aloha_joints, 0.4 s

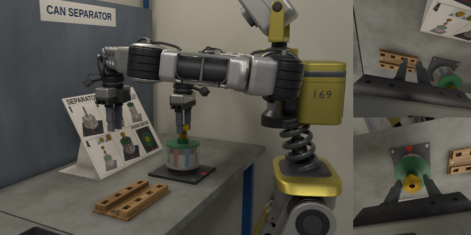R joints 95 42 -95 126 -87 87 97, 333 -123 981, 0 0 -100, 22 98 0, 56. L joints 97 15 -93 72 96 -91 -140, 514 50 1017, 0 0 -100, -29 -96 0, 24. Torso joints 432. Base. Camera 114 1056 1248, 20 -96 -19, -98 -20 0
[1.686, 0.263, -1.616, 1.259, 1.680, -1.590, -2.445, 0.22, 1.661, 0.731, -1.650, 2.202, -1.527, 1.520, 1.687, 0.51, 0.432, 0.000, 0.000, 0.000]

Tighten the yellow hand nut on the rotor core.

[1.691, 0.262, -1.613, 1.257, 1.684, -1.597, -2.446, 0.22, 1.669, 0.731, -1.645, 2.204, -1.519, 1.525, 0.818, 0.51, 0.428, 0.000, 0.000, 0.000]
